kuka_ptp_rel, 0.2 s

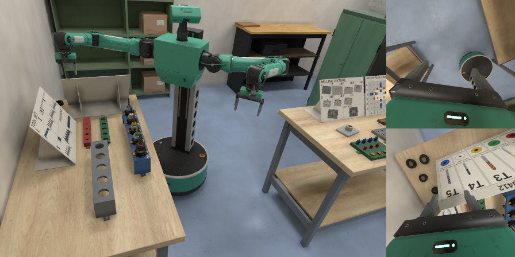R joints 91 82 -75 98 -87 106 -17, 493 -563 286, -1 0 -100, -54 84 1, 68. L joints 8 99 4 108 102 -98 18, 437 548 306, 0 0 -100, 0 -100 0, 110. Torso joints 631. Base. Camera 1658 649 960, -79 -25 -56, -36 93 9

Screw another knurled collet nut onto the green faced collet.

R: PTP_REL {A1 -1.21, A2 0.58, A3 0.35, A4 -6.71, A5 -2.00, A6 -1.16, A7 -15.16}
